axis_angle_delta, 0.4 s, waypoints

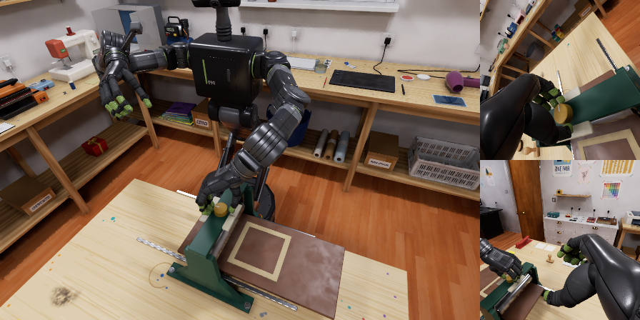R 580 42 1278, 17 68 -71, 94 10 32, 63, tips 15 8 125, 21 86 126, 4 86 125, -12 87 122, -28 89 109. L 651 300 1075, 19 4 -98, -19 98 0, 38, tips 15 -19 124, 21 -73 126, 4 -72 125, -12 -73 122, -27 -76 109. Camera 997 533 1589, -68 -33 -66, -41 91 -4

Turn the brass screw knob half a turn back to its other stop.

right position: 0.0 0.0 0.0; gripper: 6.4; thumb: 0.0 0.0 0.0; index: 0.0 0.0 0.0; middle: 0.0 0.0 0.0; ring: 0.0 0.0 0.0; little: 0.0 0.0 0.0
left position: 0.0 0.0 0.0; rotation: 0.64 -0.60 0.49 0.1; gripper: 1.7; thumb: 0.0 -0.6 0.0; index: 0.0 0.7 0.0; middle: 0.0 0.2 0.0; ring: 0.0 0.8 0.0; little: 0.0 0.6 0.0
